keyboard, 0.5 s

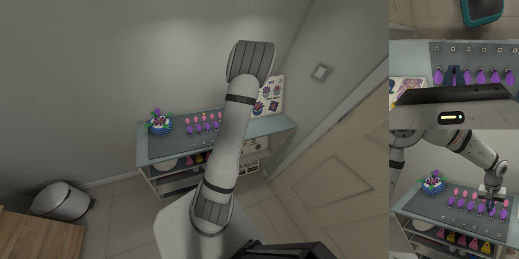R 232 565 601, 2 100 -4, -93 0 -36, 7. Camera 724, 0 73 68, 100 0 0

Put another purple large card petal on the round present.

> a136 r5 w25 q11 x7
